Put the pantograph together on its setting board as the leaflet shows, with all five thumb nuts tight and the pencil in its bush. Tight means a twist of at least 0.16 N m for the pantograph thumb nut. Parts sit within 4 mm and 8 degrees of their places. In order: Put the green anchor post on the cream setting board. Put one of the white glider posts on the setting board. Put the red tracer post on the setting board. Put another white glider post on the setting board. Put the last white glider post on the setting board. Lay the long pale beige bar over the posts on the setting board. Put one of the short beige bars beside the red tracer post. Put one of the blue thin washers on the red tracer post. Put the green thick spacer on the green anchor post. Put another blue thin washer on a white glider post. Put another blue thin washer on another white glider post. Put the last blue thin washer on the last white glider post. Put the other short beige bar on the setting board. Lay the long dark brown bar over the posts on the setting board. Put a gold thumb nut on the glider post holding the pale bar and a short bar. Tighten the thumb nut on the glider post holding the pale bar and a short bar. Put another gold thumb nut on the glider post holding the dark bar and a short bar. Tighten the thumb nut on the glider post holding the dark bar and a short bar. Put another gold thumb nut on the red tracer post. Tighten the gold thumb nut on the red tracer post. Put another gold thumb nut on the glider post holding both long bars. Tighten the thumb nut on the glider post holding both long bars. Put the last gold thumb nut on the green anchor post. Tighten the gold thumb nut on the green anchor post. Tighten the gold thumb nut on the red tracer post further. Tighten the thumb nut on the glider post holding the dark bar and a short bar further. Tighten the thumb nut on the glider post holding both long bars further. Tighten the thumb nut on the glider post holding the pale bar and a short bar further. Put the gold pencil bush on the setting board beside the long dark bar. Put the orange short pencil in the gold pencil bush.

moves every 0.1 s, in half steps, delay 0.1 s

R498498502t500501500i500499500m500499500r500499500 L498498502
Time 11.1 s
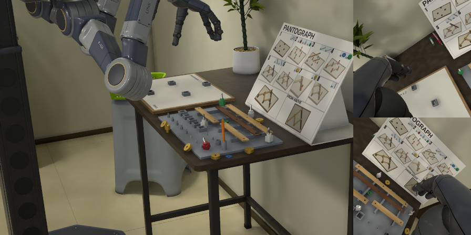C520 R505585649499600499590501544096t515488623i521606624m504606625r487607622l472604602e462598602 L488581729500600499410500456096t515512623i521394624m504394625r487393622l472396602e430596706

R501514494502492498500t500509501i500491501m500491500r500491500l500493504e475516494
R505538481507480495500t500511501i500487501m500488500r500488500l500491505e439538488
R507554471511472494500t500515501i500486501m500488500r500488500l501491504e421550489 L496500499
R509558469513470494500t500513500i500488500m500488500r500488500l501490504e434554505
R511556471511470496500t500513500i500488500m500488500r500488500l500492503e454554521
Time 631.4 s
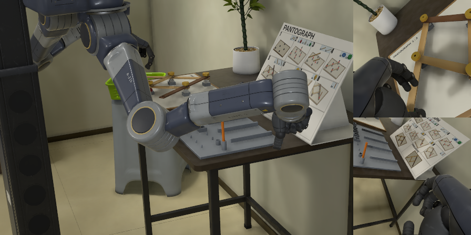C520 R549627557492595529532475591016t518525607i517568608m506543574r490540566l478539560e480609541 L457637786500600500406500465039t515480624i524426626m506427625r490460566l479461560e370612740

L515500454498464500500
L515502454500464500500
L515502454500464500500
L514504456500462500500
L514506456500462500500
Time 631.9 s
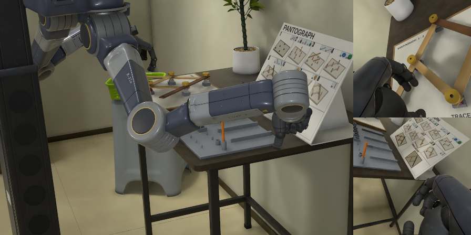C520 R549627557492595529532475591016t518525607i517568608m506543574r490540566l478539560e480609541 L461637775501600500422500438039t515480624i524426626m506427625r490460566l479461560e372619736

L514512458500464500500
L511518463500466500500e528520493
L507524473500468500500e524518490
L505524483500478500500
L502522488498490500500
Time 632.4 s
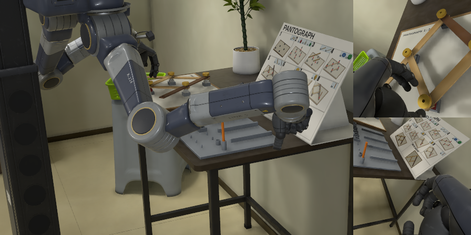C520 R549627557492595529532475591016t518525607i517568608m506543574r490540566l478539560e480609541 L465641764501600500449501414039t515480624i524426626m506427625r490460566l479461560e380625733

L499516494
hold
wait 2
L498500502
Lt500496500i500505500m500504500
Lt500495500i500506500
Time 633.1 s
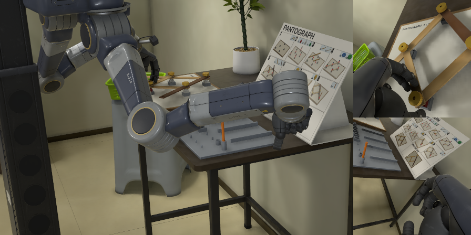C520 R549627557492595529532475591016t518525607i517568608m506543574r490540566l478539560e480609541 L466645763501600499453500412039t515480624i524426626m506427625r490460566l479461560e381627730

Li500506500m500504500
Lt500496500i500506499m500504500
Lt500497500i500506499m500504500
Lt500497500i500505500m500504500
Lt500496500i500504500m500504500
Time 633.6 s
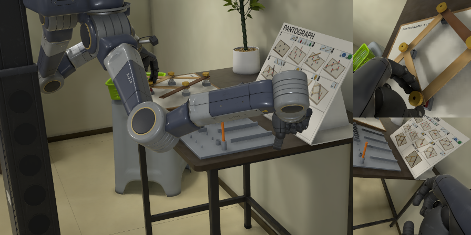C520 R549627557492595529532475591016t518525607i517568608m506543574r490540566l478539560e480609541 L466645763501600499453500412025t515474624i524435625m506433625r490460566l479461560e381627730

Lt500496500i500504500m500504500
Lt500501500i500499500m500504500
Li500499500m500505500
Lt500493498i499503499m500502499
Lt501481495i499509497m500505497r500499498l500499498
